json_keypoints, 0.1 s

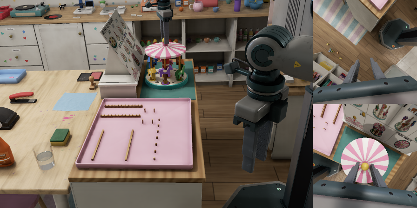R 453 -634 999, 0 0 -100, 15 -99 0, 42. L 397 472 1095, 0 0 -100, -78 -63 0, 42. Base. Camera 647 1000 1570, -7 -86 -50, -99 11 -5
{"right": {"points": [453.1, -634.5, 1119.1, 448.4, -603.6, 999.1, 457.6, -665.4, 999.1]}, "left": {"points": [396.4, 472.1, 1215.0, 372.6, 452.9, 1094.9, 420.6, 491.6, 1095.0]}, "base": [0.0, 0.0, 0.000]}

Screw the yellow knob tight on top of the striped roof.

{"right": {"points": [453.2, -635.0, 1119.1, 430.3, -613.7, 999.2, 475.7, -656.5, 999.1]}, "left": {"points": [396.5, 471.8, 1215.0, 372.6, 452.7, 1095.0, 420.6, 491.4, 1095.1]}}
